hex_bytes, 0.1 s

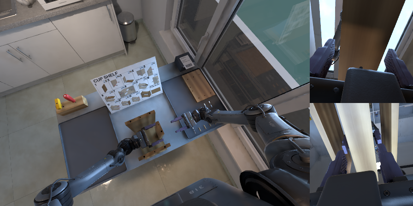R 127 840 136, -92 0 -40, 40 0 -92, 56. L 19 802 94, 91 -1 41, -41 0 91, 90. Base. Camera 964, 0 94 33, 100 0 0

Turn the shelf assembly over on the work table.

8008008008008008006707FE8047AD8008008000B7800800800
